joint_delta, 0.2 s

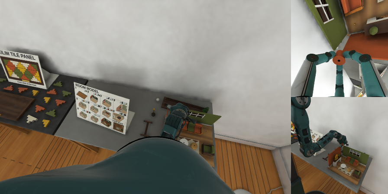R joints 12 -5 118 -13 -55 -130, 495 -67 220, 51 18 -84, -61 76 -21, 25, tips 0 -21 152, 18 10 152, -18 11 152. Torso joints 840. Base. Camera 98 17 922, 54 13 -83, 24 -97 0

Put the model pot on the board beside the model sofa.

R545519440530509453485t500507497i489493494m510494495 B500500500
